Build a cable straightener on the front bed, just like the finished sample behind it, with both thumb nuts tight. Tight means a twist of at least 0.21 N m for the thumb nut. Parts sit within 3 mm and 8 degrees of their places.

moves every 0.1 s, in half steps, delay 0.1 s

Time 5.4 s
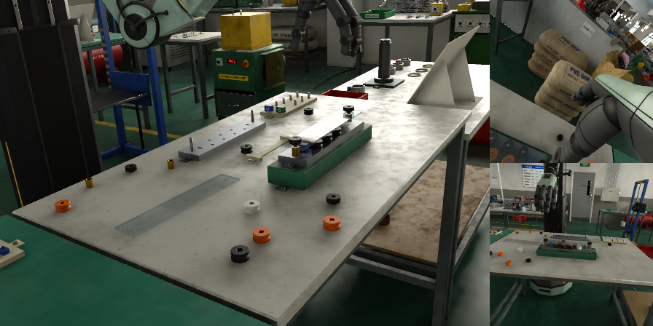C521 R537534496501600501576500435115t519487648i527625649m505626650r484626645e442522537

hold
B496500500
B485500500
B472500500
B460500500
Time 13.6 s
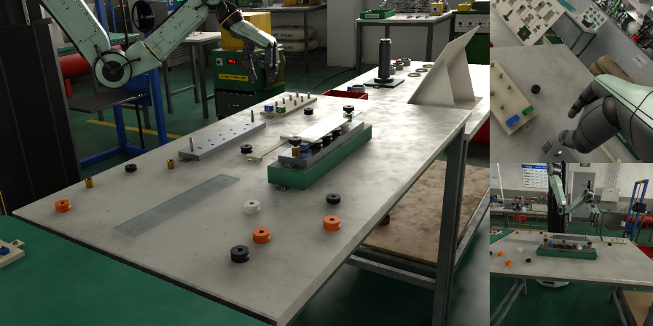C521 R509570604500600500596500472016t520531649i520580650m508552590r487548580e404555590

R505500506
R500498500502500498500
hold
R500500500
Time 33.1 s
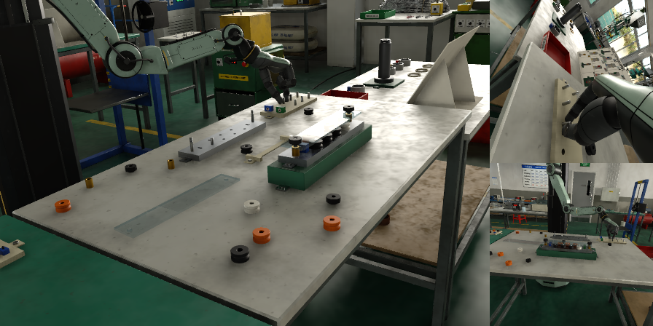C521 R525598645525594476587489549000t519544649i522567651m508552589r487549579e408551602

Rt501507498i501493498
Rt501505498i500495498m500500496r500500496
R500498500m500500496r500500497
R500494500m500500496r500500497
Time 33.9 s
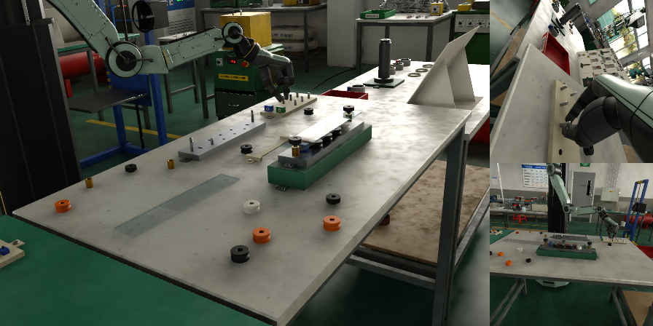C521 R525596645525594476587489549000t519544648i522567650m508553580r487550571e408551602

R502476500
R500472500m500501499r500501499
R498474498
R498480498
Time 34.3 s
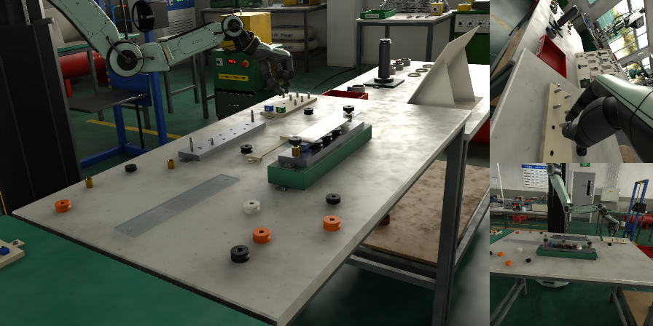C521 R525590645525594476587489549000t519544648i522567650m508553577r487550569e409551603

R500488498
hold
R500498500
hold
hold
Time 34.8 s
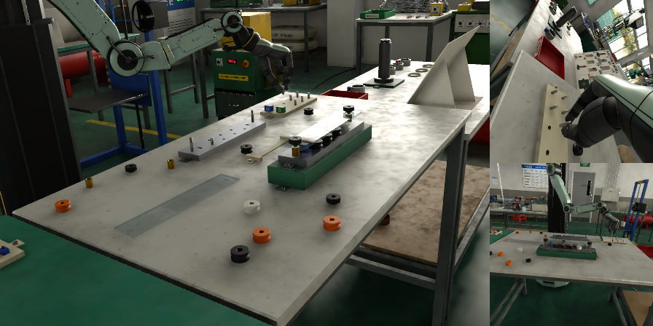C521 R525588645525594476587489549000t519544648i522567650m508554577r487551569e409550603

R490492487
R480484470
R473476455
R467472443t501507498i501493498r500501499
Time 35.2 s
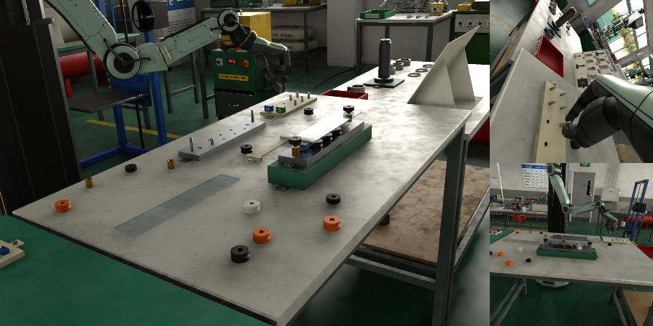C521 R522585641526594476587489549000t519544648i522567650m508554577r487551569e407552601

R462478436t501509498i501492498m500500499
R458486430t502510497i502490497
R453494427t502512497i502489496
R451500423t502513496i502487495
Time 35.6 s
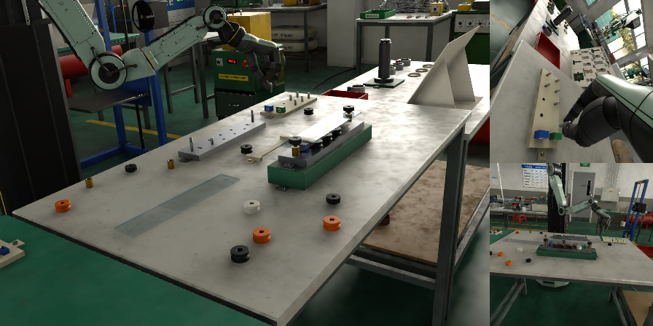C521 R513581626526594477586488549000t519545648i522567650m508554576r487552568e399557594

R449502421i502486495
R448502419t502514495
R448502419i502487495
R448502419
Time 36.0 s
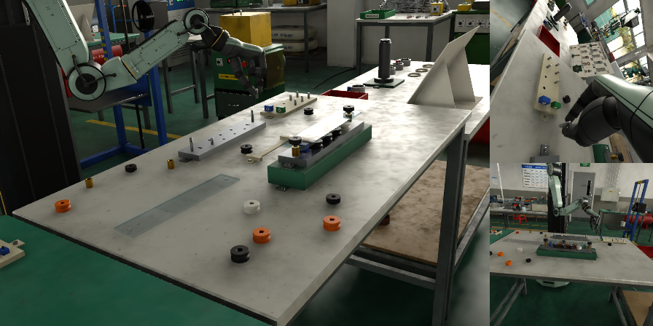C521 R501581609526594477586488549000t519545648i522566650m508554576r487552568e386562586

R448502419498502502500
R448502417
R448502417
R448500419498500502500
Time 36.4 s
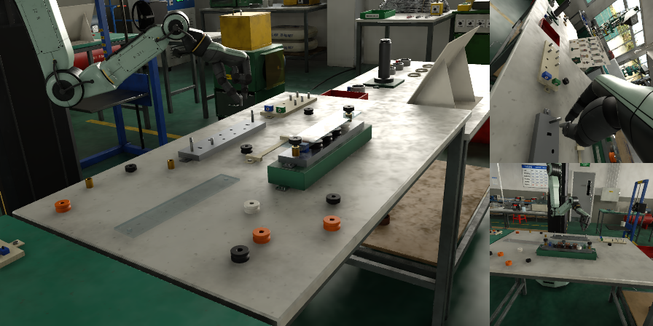C521 R490581591526594476587489549000t519545648i522566650m508554576r487552568e374564581

R451500421
R453502421
R455508425
R456516431
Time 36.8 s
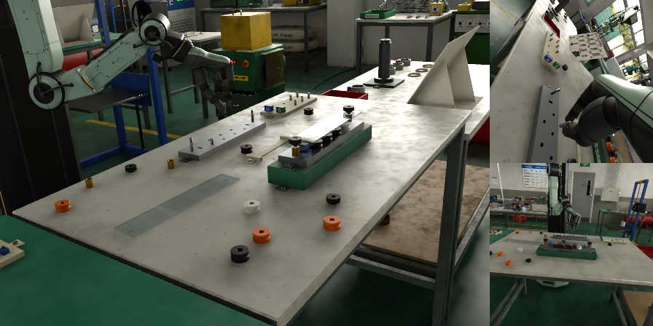C521 R479581573525594476587489549000t519545648i522566650m508554576r487552568e364565580

R461522438
R466528448
R478534468t502510497i502489496
R490536485t501506499i501493498r500500499
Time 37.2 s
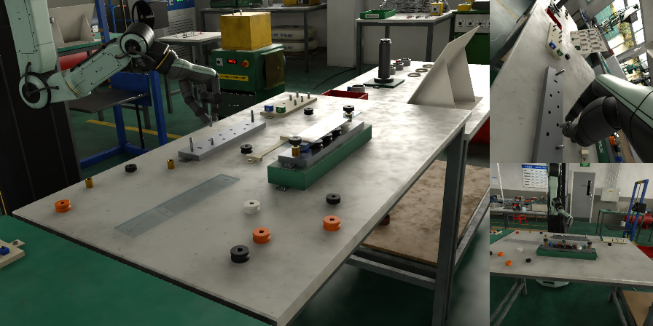C521 R470587561525594476587489549000t519545648i522566650m508554576r487552568e356565582

R495530494t501504499i501495498
R498522496
R500510498r500500501
hold
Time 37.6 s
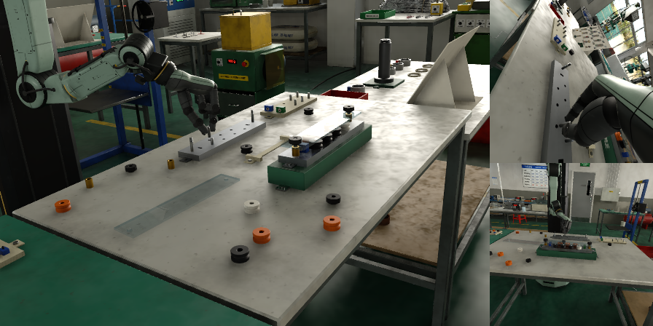C521 R470593559525594476587490549000t519544648i522567650m508554576r487552567e354564583

hold
R496502502
R494506503
R496506502
R498506500
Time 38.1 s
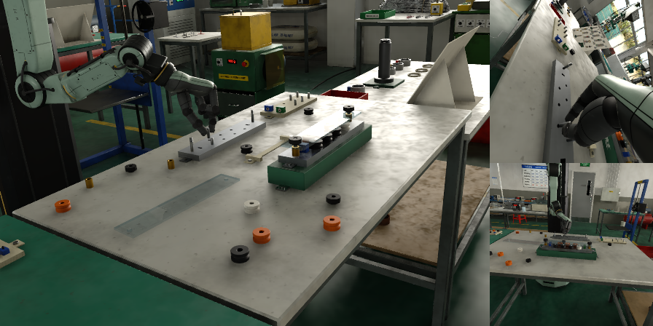C521 R469593560525594476587490549000t519544648i522567650m508554576r487552568e353564584

R500506500
R502504500
R502502500
R500504500
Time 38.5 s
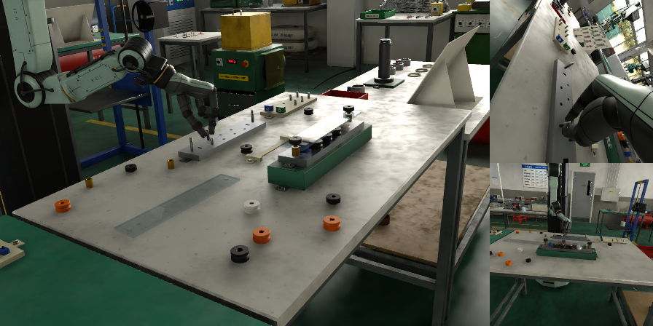C521 R469594560525594476587490549000t519544648i522567650m508554576r487552568e352564584

R500506500
R500506500t501506498i501494498m500500501
R500506500500500502500t502508498i501492498
Rt502509497i501491497m500501500
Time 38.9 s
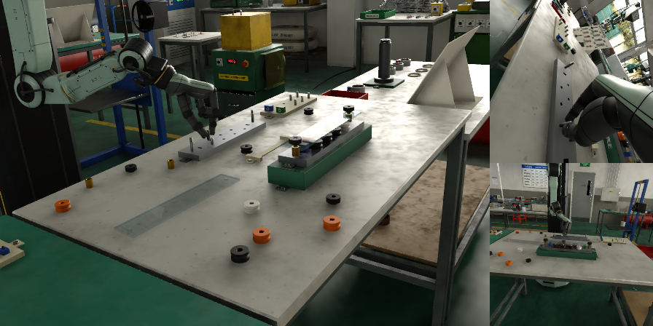C521 R469595560525594476587490549000t519545648i522567650m508554576r487552568e352564584

Rt503510497i502489496m500500499
Rt503511496i502487495r500500499
Rt503513496i502486495
R500502500
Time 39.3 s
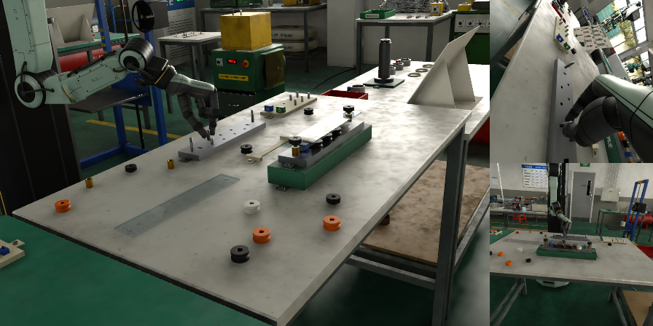C521 R469595560524594476587490549000t519545648i522566650m508554576r487552568e353564584

R500500500
R500500500
hold
Rt502509497i501491497
